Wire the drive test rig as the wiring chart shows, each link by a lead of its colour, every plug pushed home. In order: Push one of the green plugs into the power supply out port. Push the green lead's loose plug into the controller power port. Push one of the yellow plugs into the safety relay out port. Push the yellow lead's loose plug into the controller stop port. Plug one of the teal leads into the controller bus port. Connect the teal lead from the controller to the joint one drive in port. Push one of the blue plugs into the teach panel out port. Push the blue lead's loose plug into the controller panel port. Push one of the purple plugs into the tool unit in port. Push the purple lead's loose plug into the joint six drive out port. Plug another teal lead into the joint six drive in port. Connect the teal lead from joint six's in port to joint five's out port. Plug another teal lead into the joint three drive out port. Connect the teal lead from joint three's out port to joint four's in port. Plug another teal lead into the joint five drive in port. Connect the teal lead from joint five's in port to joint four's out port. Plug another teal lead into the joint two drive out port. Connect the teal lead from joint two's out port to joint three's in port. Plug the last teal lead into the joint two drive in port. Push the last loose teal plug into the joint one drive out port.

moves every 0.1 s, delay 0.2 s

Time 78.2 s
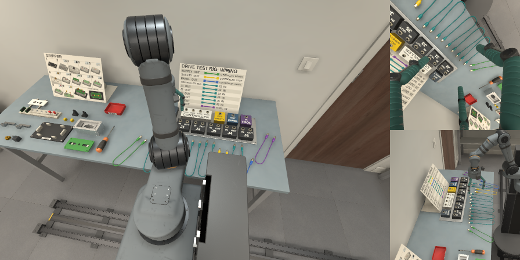C553 R468651388500600501485501401128e477543339 E418553

hold
B500500498
B500500493
B500500487
B500500480
B500500473
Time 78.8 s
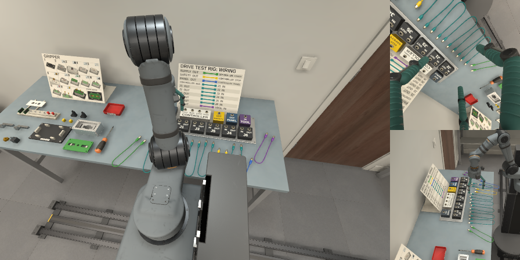C553 R468651388500600501485501401128e477543339 E418553

B500500466
B500500461
B500500456
B500500450
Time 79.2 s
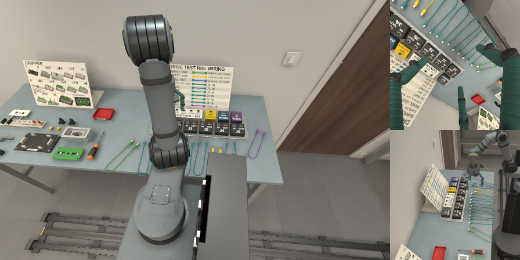C553 R468651388500600501485501401128e476543339 E418553

B500500444
B500500439
B500500435
B500500432
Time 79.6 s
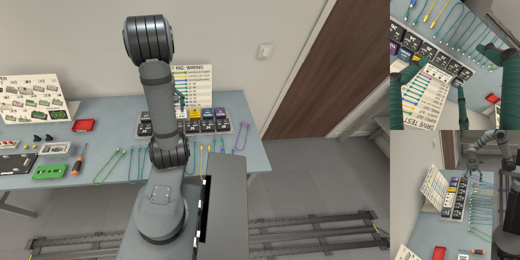C553 R468651388500600501485501401128e477543339 E418553

B500500428
B500500424
B500500422
B500500421
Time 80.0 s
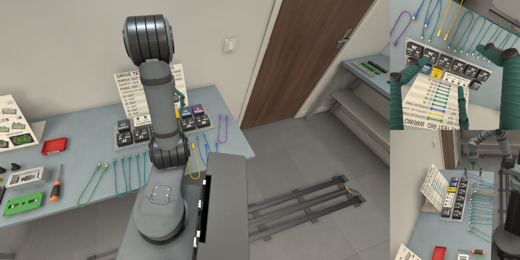C553 R468651388500600501485501401128e475543339 E418553

B500500418
B500500418
B500500418
B500500417
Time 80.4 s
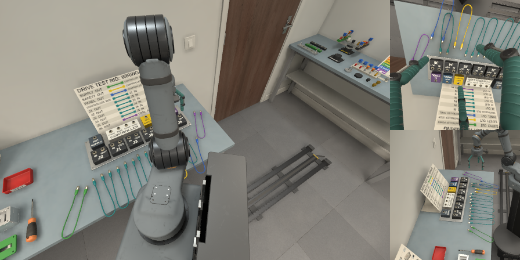C553 R468651388500600500485500401128e475543339 E418553

B500500417
B500500419
B500500421
B500500424
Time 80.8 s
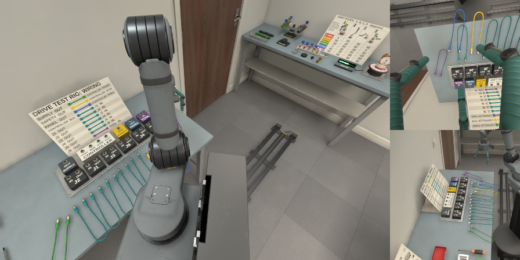C553 R468651388500600500485500401128e475543339 E418553

B500500427
B500500429
B500500433
B500500438
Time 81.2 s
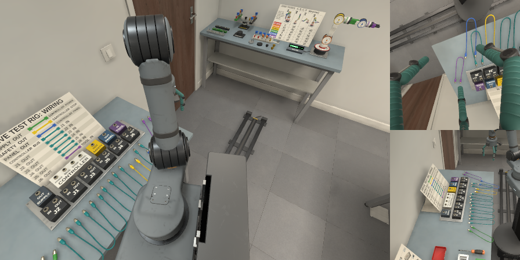C553 R468651388500600500485500401128e476543339 E418553

B500500442
B500500447
B500500452
B500500458
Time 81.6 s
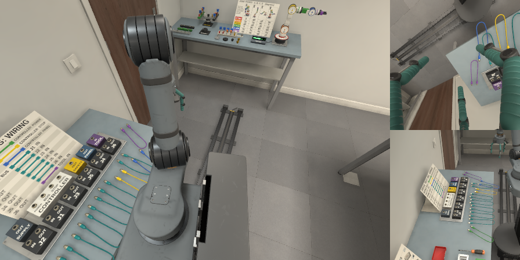C553 R468651388500600501485501401128e476543339 E418553

B500500465
B500500470
B500500476
B500500483
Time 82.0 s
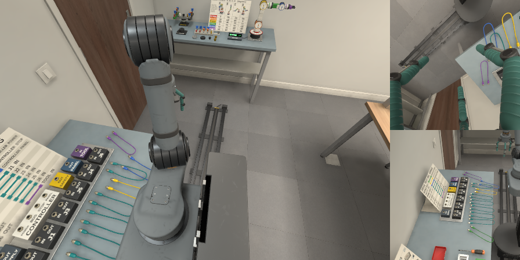C553 R468651388500600501485501401128e477543339 E418553

B500500490
hold
hold
hold
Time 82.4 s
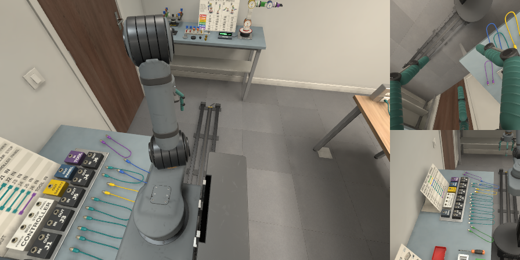C553 R468651388500600501485501401128e477543339 E418553

E508501
E529504
E559507
E591511
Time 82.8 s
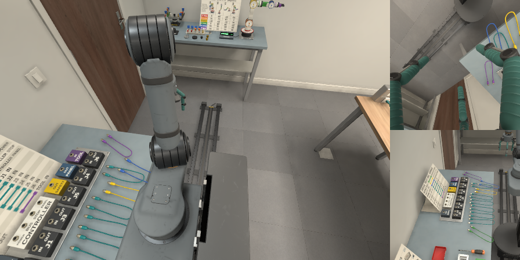C553 R471651389500600501483501401128e479543340 E419553

E619515
E639517
E649519
E647518
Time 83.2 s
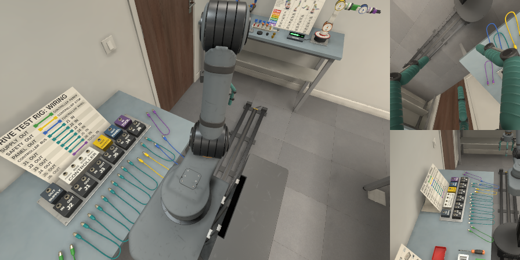C556 R536650388500600501446501416128e524542340 E443556

E634517
E613514
E583510
E549506
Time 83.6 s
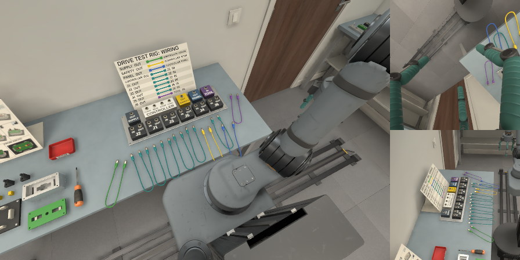C561 R621648338501600500407501464128e583541306 E479560

hold
hold
hold
hold
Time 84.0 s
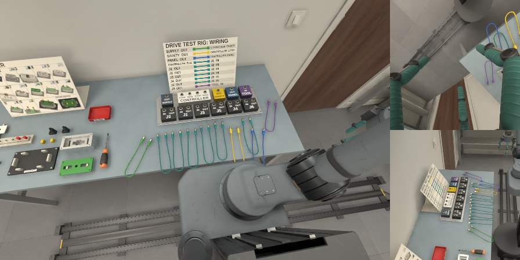C562 R641648309501600500401501486128e597541286 E492562

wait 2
R500499500
R500495500e500495500
R500488500e501487500
R500483500e501482500
R500484500e501483500
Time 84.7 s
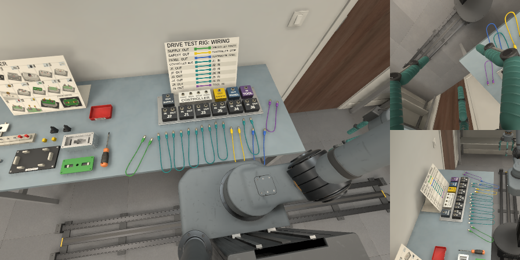C562 R642647308501600500401501487128e597540286 E492562

R500490500e500489500
hold
hold
hold
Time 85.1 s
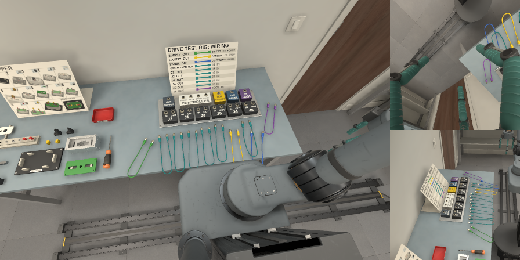C562 R642648308501600500401501487128e598540286 E492562

hold
hold
R499500504
R496502513499498500500
R491505527498496500500
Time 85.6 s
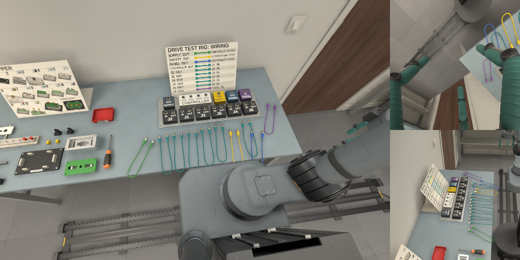C562 R642648308501600500401501487128e597541286 E492562

R484507541497494500500e500505526
R476509553495493500500e498506535
R467511561495491499500e493508544
R455514569495489497500e484509552
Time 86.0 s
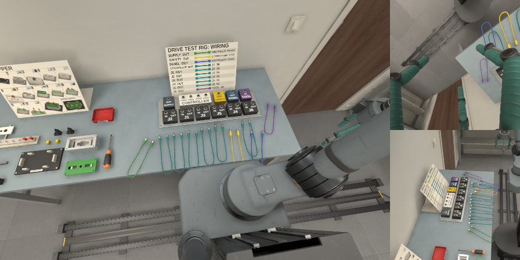C562 R638650319501600497402500481128e598542293 E492562

R442516573495488495500e474511556
R427518574496486494500e462513559
R414519569497485493500e450515557
R401520561499485491500e437517552
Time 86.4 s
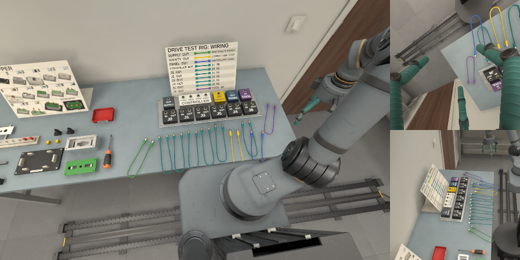C562 R618656349506599489406501466128e591546316 E492562

R393521549502484491500e427517543
R388521535504484491500e420517531
R386521521506484492500e416518519
R389521506507484493500e418519504
